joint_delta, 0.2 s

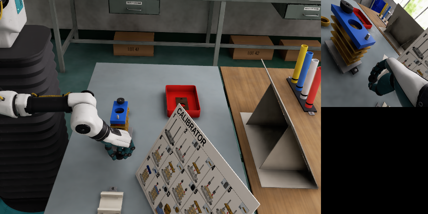R joints 4 51 88 66 -57 -25, 449 -488 864, 0 0 -100, 94 33 0, 20, tips 16 29 124, 24 65 126, 7 64 125, -10 42 56, -22 41 51. Torso joints 400. Base. Camera 498 -1347 1683, 8 81 -58, 100 -8 3

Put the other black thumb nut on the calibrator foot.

R500542533540481507485t501516495i498491498m500492497r499502499l500500500 B500500500
